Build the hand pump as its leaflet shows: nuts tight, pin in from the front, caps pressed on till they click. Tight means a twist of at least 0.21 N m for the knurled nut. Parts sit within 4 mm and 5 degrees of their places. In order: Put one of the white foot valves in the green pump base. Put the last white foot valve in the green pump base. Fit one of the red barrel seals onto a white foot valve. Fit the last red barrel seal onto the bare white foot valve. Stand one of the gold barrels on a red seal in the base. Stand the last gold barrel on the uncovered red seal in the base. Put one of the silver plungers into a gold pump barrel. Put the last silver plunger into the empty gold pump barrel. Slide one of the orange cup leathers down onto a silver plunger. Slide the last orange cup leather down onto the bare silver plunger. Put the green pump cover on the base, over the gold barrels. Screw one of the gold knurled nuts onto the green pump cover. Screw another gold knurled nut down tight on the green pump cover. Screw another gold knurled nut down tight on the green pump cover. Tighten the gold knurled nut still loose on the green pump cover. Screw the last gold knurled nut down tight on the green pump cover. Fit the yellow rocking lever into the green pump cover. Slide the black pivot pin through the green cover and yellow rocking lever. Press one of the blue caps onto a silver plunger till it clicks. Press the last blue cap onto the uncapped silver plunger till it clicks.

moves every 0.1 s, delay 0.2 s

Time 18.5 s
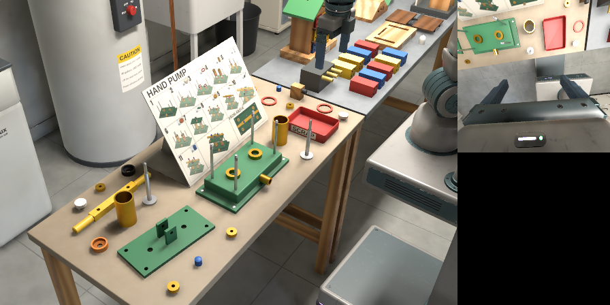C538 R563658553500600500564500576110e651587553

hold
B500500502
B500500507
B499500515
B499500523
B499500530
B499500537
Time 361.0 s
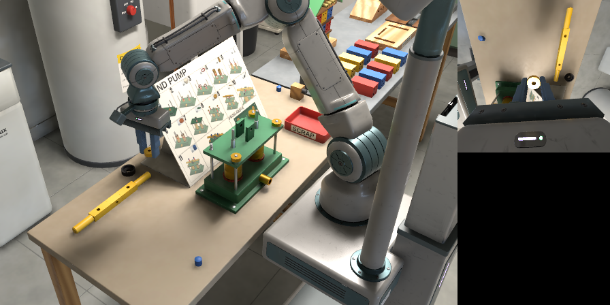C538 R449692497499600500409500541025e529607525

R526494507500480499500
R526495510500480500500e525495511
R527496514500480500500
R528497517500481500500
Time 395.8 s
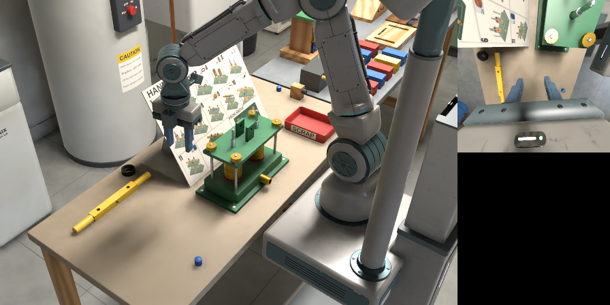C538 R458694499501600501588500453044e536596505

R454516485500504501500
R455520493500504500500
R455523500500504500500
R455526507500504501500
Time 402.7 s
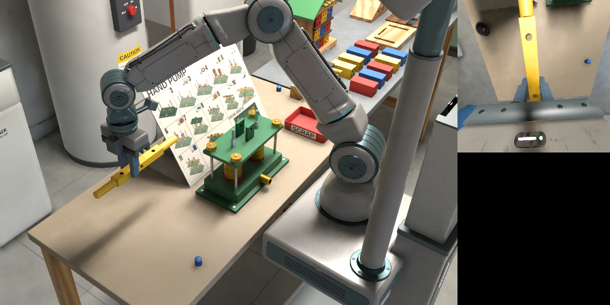C538 R439696485500600500581501441023e521603503

R539480513
R538486520
R538491525
R536495529
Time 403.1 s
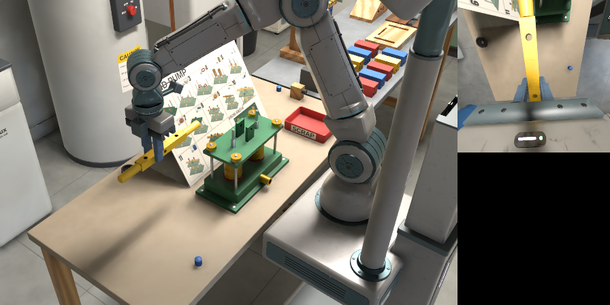C538 R455686489500600500581500441023e538594500

R535497532
R534498534
R533498534
R533498533
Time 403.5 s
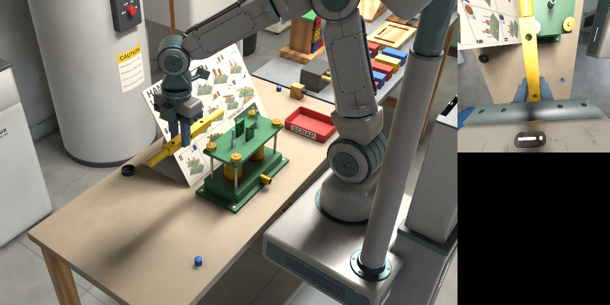C538 R471685503500600500581500441023e551590495

R532499533
R533498533
R533498532
R530499529
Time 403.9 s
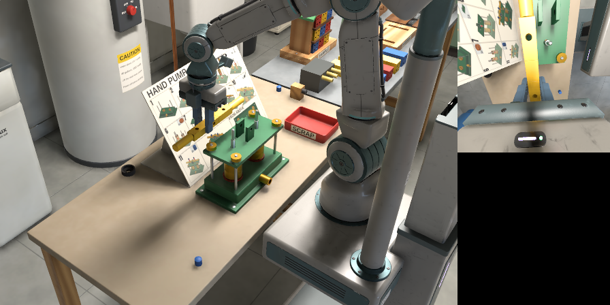C538 R485685517500600500581500441023e560588490

R525500525
R518503518
R513506511
R506505505
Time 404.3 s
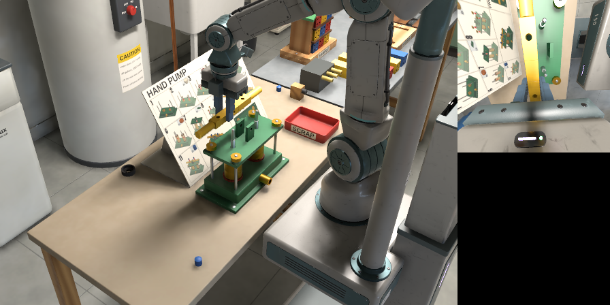C538 R495685527500600500581500441023e564587487

hold
hold
hold
hold
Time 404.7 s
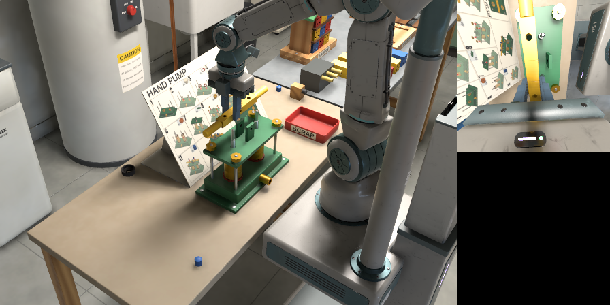C538 R497687528500600500581500441023e564587488

R501499501
hold
hold
hold
R504501497
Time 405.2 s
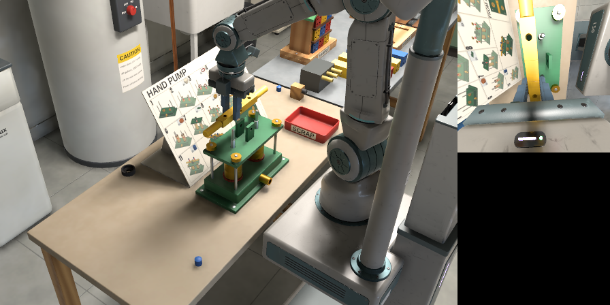C538 R497687528500600500581500441023e564587488

R509503495
R512504494
R512504494
R509504496
R506503497
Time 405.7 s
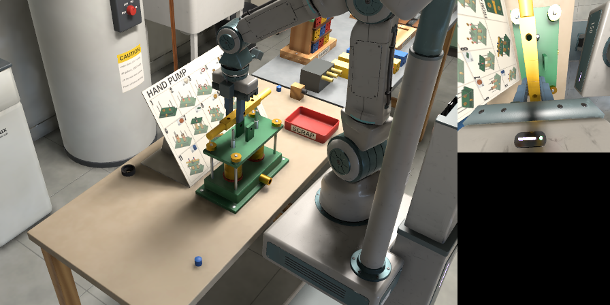C538 R501689526500600500581500441023e566587484

R503502499
hold
hold
hold
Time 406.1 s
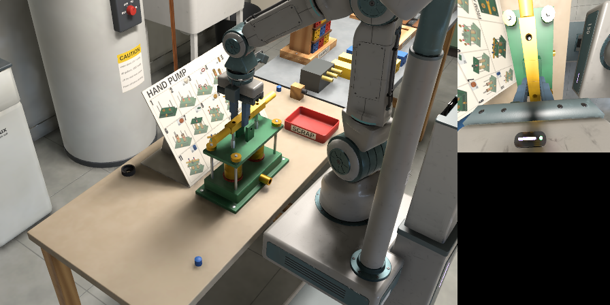C538 R503690525500600500581500441023e567587483

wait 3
R500500500
R499501500500501500500
R499502500
R500502499
R501502499
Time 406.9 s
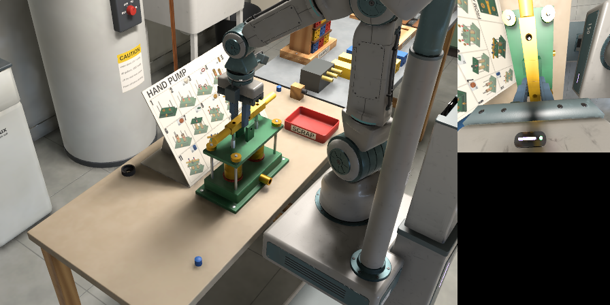C538 R503690525500600500580500440023e566587484

R501502500
R500502500
R500502500
R500501500
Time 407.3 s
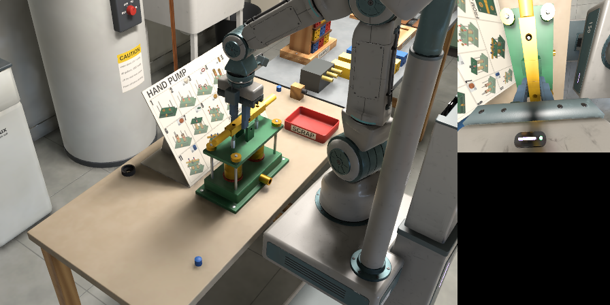C538 R503692525500600500580500440023e566587485

hold
hold
R500500500
R500502500
R500503500
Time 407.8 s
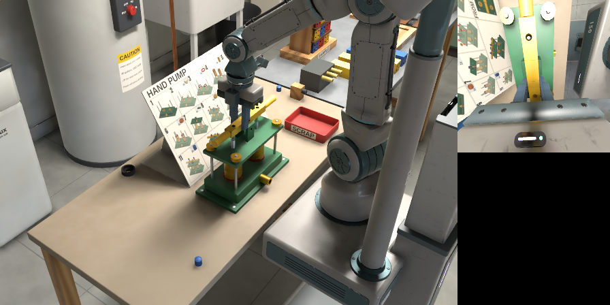C538 R503692525500600500580500440023e566587485

R500505500
R500506500
R501508500
R501509500
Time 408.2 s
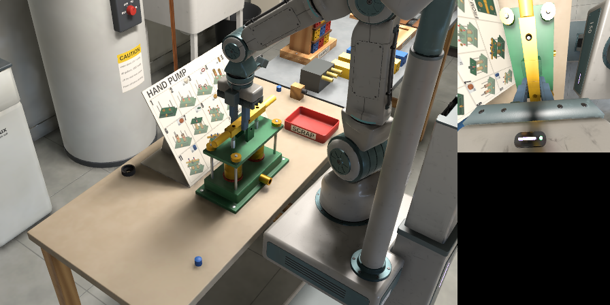C538 R503692525501600501580500440023e566587485

R501510500
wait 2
R501507500
R500503500
R500501500
R499499500
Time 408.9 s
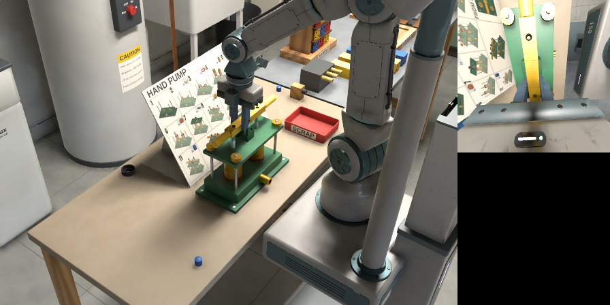C538 R503692525501600500580500440023e566587485

hold
R499499501
R500500500
R500501500
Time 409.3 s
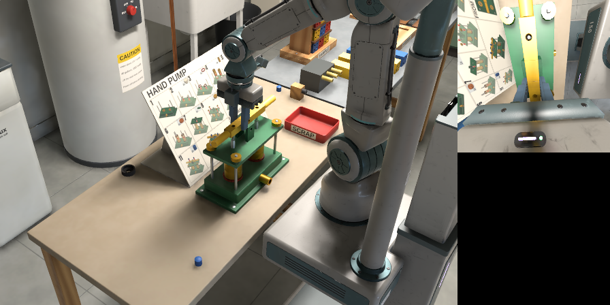C538 R502692525500600500580500440023e566587485

hold
R501501500
R501501500
R501502500
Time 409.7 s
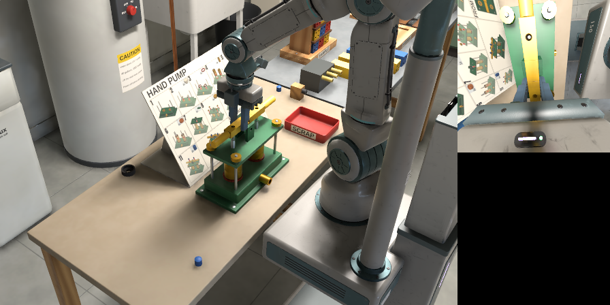C538 R502693525500600500580500440023e566587485

hold
hold
hold
R500501500
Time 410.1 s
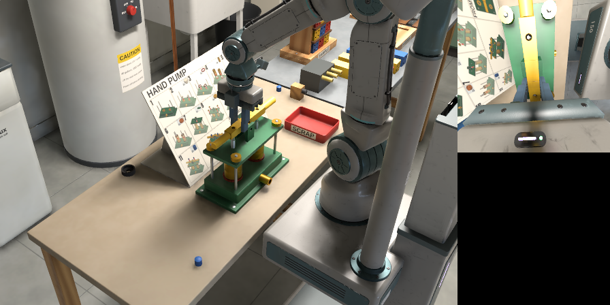C538 R503694525500600500580500440023e565587486

R500503501
R500504501
R500505500
R501505500
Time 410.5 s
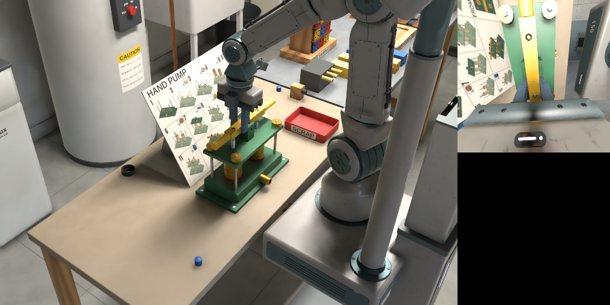C538 R502695525500600500580500440023e565587487

R500504501
R500503501
R500502500
R500502500
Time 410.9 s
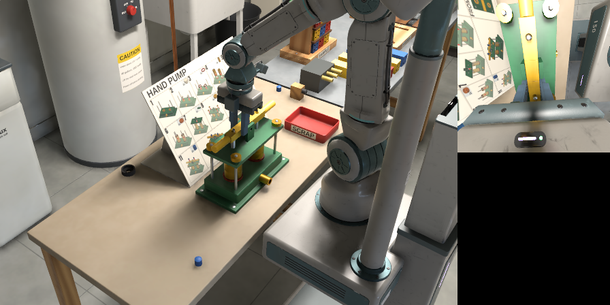C538 R502697526500600500580500440023e564587488

R500502500
hold
R500501500
hold
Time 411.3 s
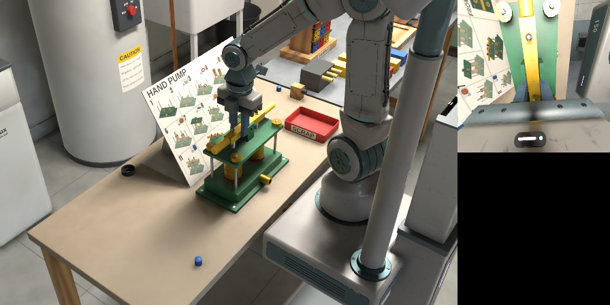C538 R502698526500600500580500440023e563588488

hold
hold
R500499500
R500499500500500500515
R500498500
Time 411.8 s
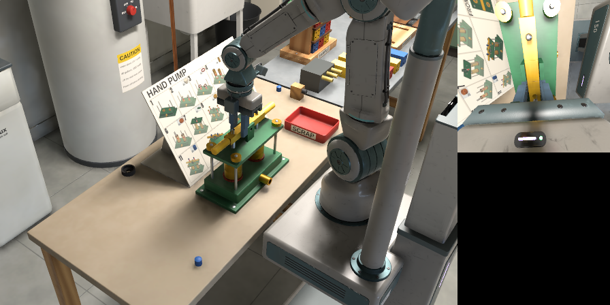C538 R502698525500600500580500440024e563588489

hold
hold
hold
hold
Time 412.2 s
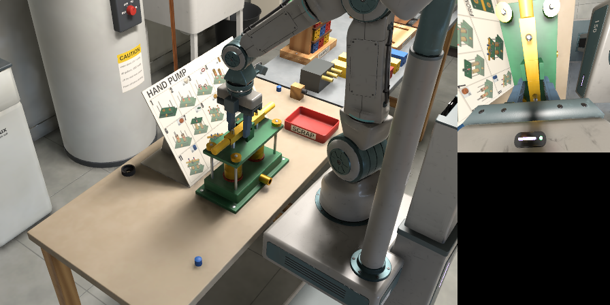C538 R502698525500600500580500440038e563588488

R500499499
R500493499
R500485500
R501478502
R502476505
R505479508
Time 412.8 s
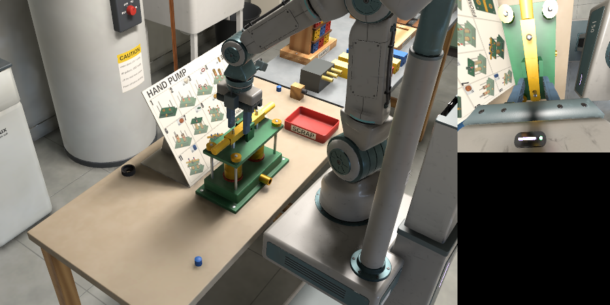C538 R503691526500600500580500440038e566587485

R509484510
R508490508
hold
hold
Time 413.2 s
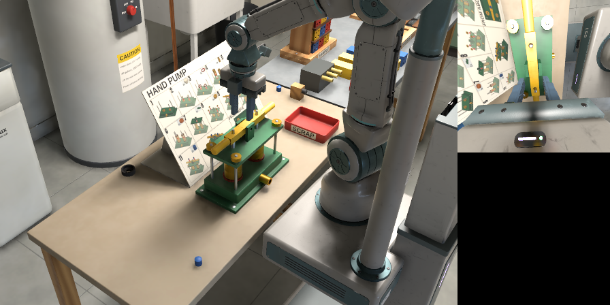C538 R505685529500600500580500440038e568587482

hold
hold
R506500509500503500496
R512499521500506500500
R520499534500509500500
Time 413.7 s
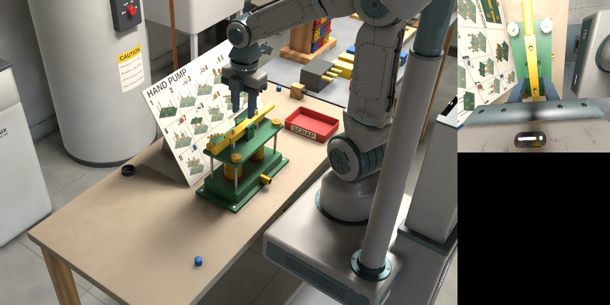C538 R506685530500600500579500439034e568587482

R525499542500511500500
R527501546500513500500
R528503547500515500500
R527504546501516500500
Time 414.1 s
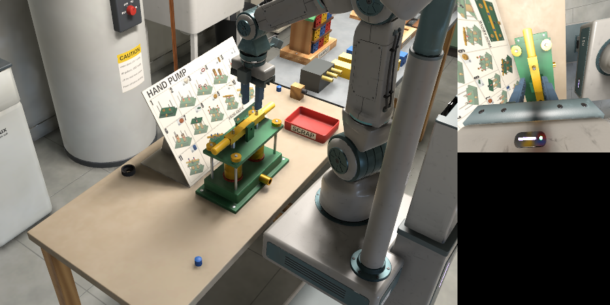C538 R514685544500600500571500430034e567587487

R526506545501517500500
R523509545500518500500
R522512546500519500500
R522513546500519499500
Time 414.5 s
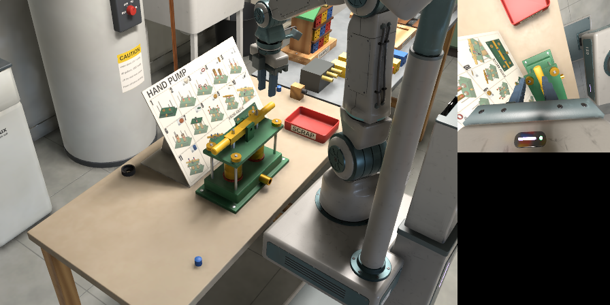C538 R526687565500600500550500413034e565588497

R523512546501519499500e498508536
R522511545501519500500
R523511545501519500500
R523511543500519500500
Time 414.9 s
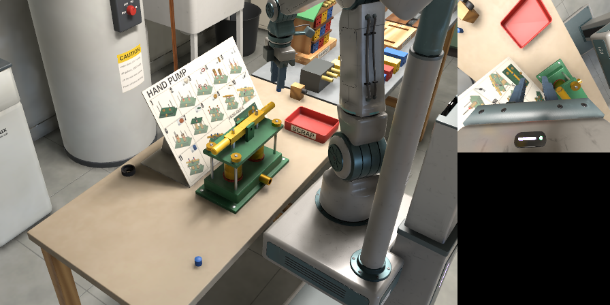C538 R535693584500600500524500403034e563592512

R522512542500519500500
R523513542501519500500
R524515543501519500500
R524517543501519500500
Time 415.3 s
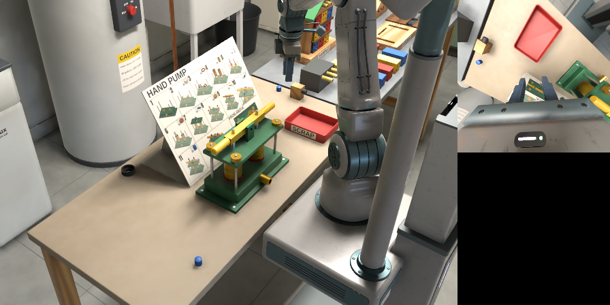C538 R544697600500600499500499400034e562597527

R524519543500519500500
R524520541501519500500e504524535
R524521539501519500500
R523522538501519500500
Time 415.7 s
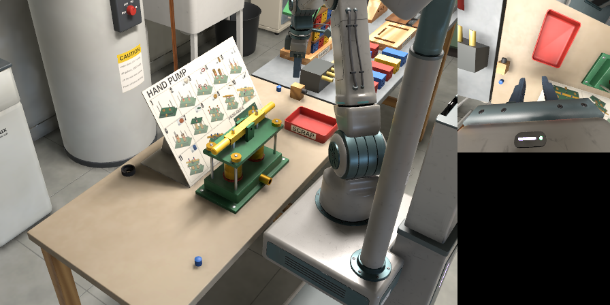C538 R555705620500600499469499405034e563607542

R521524536500518500500
R515529527500515500500
R509533516501511500500
R504529507501506499500
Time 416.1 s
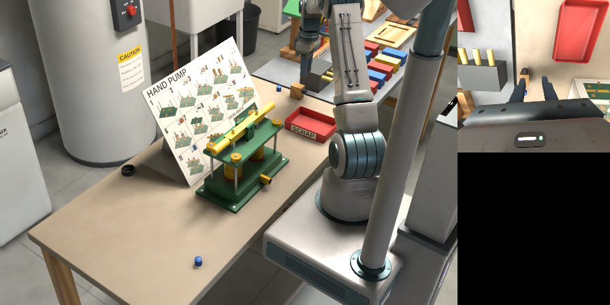C538 R563716634500600499446499416034e564619555

R501521502501503500500
R500511500
R500504499500501500500
hold
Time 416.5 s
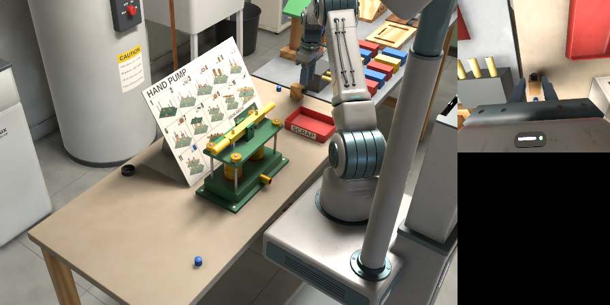C538 R564725636500600500441500419034e563623559

hold
hold
R501499500
hold
hold
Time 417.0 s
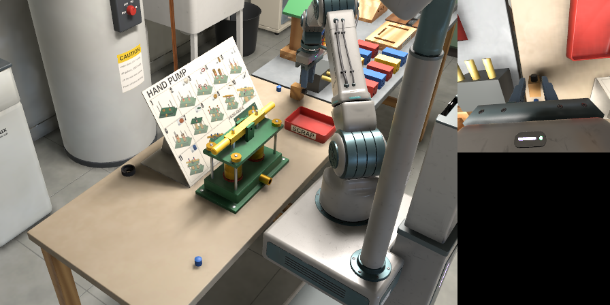C538 R565725636500600500440500420034e563624559

hold
R500506499500500500497
R501512499500500500507
R501516499
R500515500
R499513500e503505504
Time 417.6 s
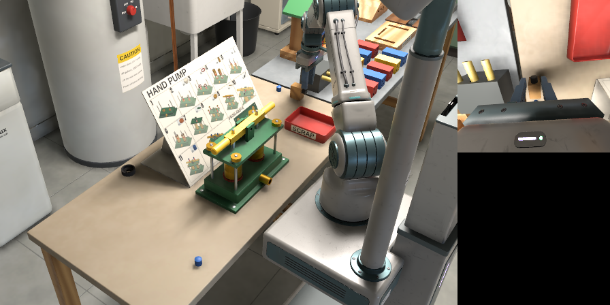C538 R565728636500600500440500420031e563625560

R499511500
R500508500
R500505500
hold
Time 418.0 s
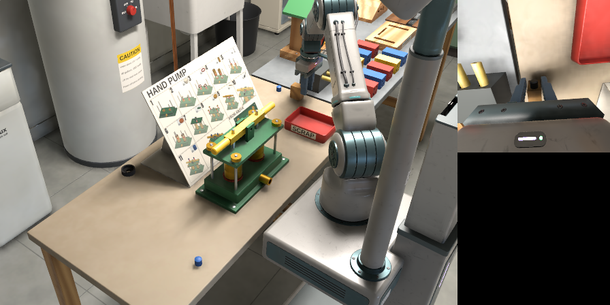C538 R565733635500600499440500420031e564627562

hold
hold
hold
R499500500
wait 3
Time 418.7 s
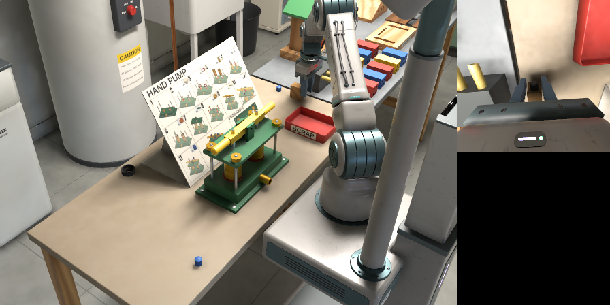C538 R564734636500600500440500420031e564627562

R499500501500499500495
hold
R499500501500500500500
hold
R500500500500500500474
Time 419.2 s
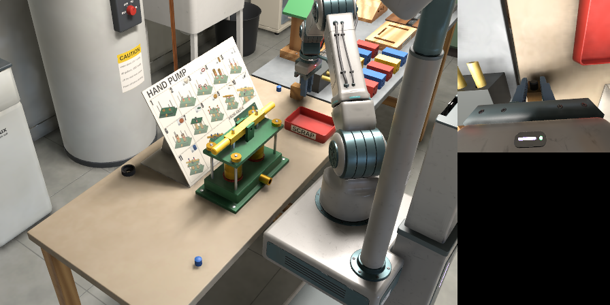C538 R564734636500600500441500419026e563628562

hold
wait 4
R501500499
R503501498
R505501496
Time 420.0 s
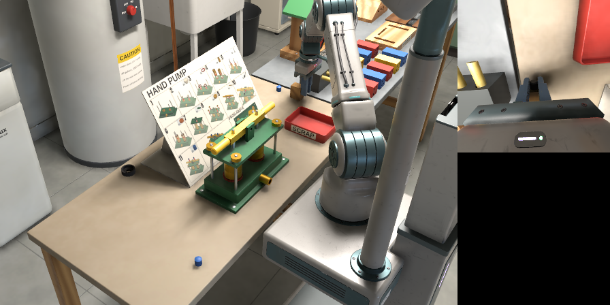C538 R564734636500600500441500419016e563628562

R506500495
R507500494
R507500494
R505500496
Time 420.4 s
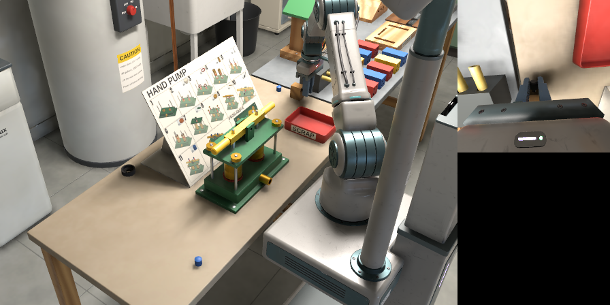C538 R566734634500600500441500419016e565626561

R502500498500500500500
hold
R499500500
R500500499
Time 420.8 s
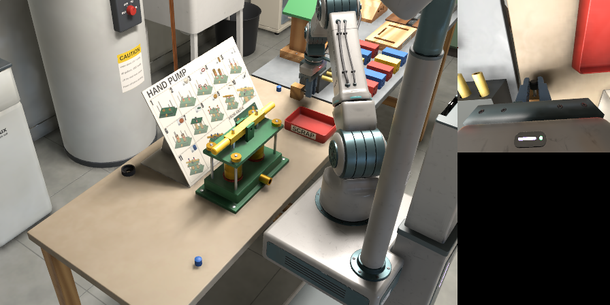C538 R568734633500600500441500419016e565625561

R504500497
R509500493
R512500491
R513500490
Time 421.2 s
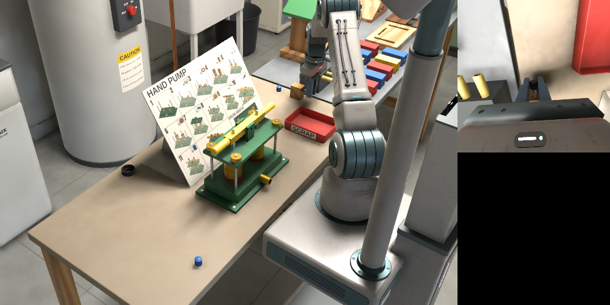C538 R570734631500600500441500420016e566625560

R512500491
R511500492
R508500494
R506500496
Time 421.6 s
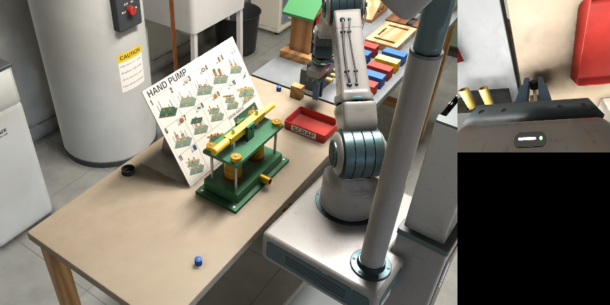C538 R575734628500600500441500419016e568622558

R504499498
R502499500
hold
hold
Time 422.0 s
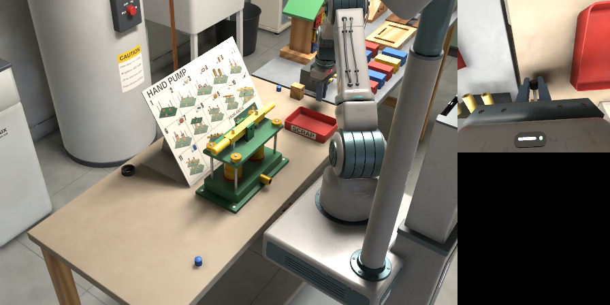C538 R576734627500600500441500419016e569622558

hold
hold
R499500500
hold
R499500501
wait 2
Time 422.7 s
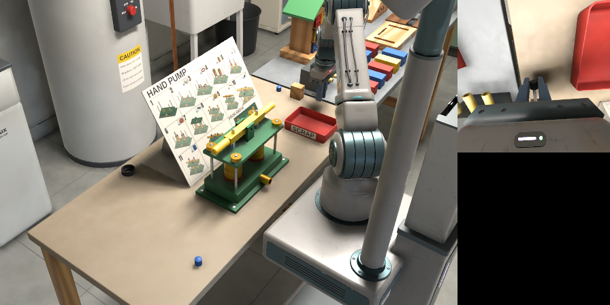C538 R576734627500600500441500419016e569622558

hold
R500489498
R500476496
R499463493
R497457489
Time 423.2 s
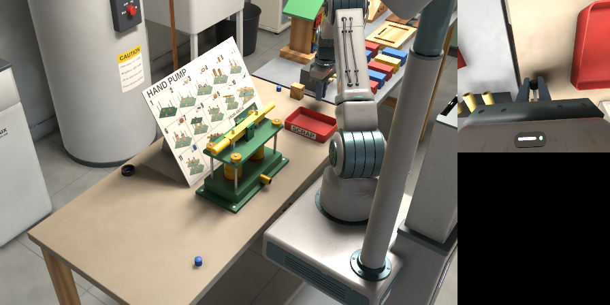C538 R576732627500600500441500419016e569619556

R495458479e500472471
R494464469
R492473461
R490481456
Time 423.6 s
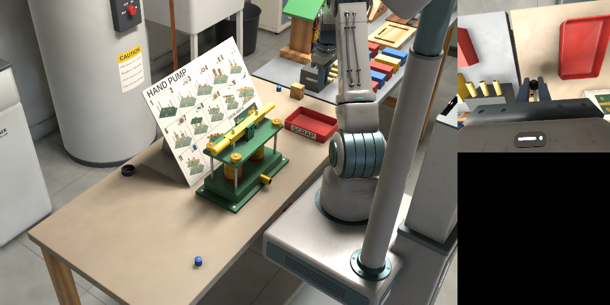C538 R574713619500600500441500419016e568608544

R489486453
R490487453
R490486453
R491485453
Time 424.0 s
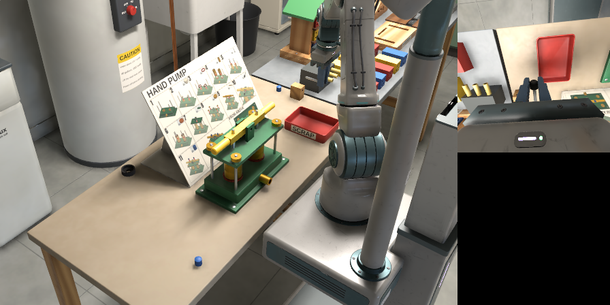C538 R570706600500600500441501419016e567597528

R491485453
R490487453
R486489454
R483490454
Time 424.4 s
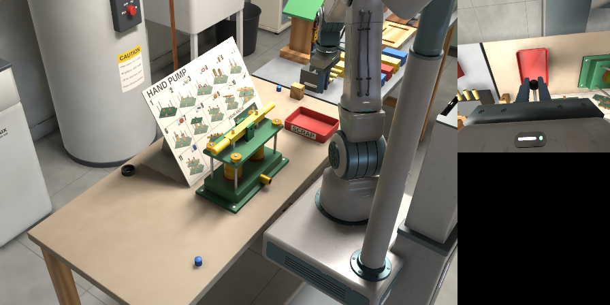C538 R567701583500600500441501419016e568590509

R480492454
R478495454
R476498456
R475499457
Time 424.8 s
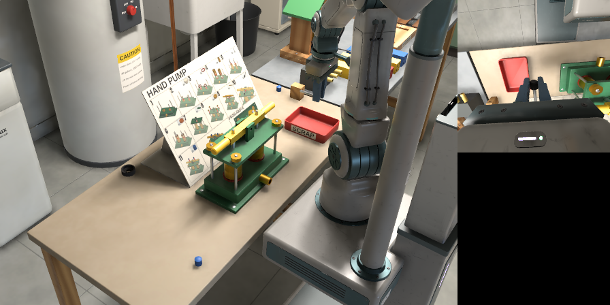C538 R558697561500600500441501419016e570587491

R473500459
R471500460
R470501460e504503474
R470501460
